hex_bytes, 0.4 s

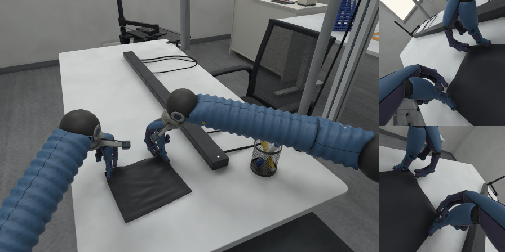R -91 563 641, 4 100 -4, -70 5 71, 40, tips 15 15 144, 24 70 142, 6 71 142, -9 32 71. L -241 562 574, 0 100 -5, 7 -5 -100, 39, tips 15 -15 144, 24 -68 142, 6 -68 142, -9 -31 70. Camera 589, 0 57 82, 100 0 0

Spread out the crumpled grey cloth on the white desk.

8078547208067FD7BFAFA8038048098007EF8037FF7E47FF8007FA7FD8027AF7257FA80384FAAD800800800800800800800800800800800800
